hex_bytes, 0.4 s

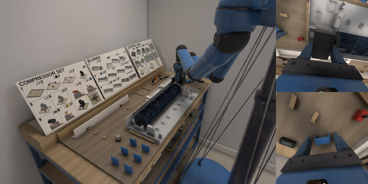R 439 629 1410, 0 100 0, -98 0 -18, 74. L 307 529 1233, 0 100 0, -56 0 -83, 58. Base. Camera 666, -1 46 89, 100 2 0

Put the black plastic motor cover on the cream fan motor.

80080080080080080036D80780A8827DF7E77FF7C6800800800
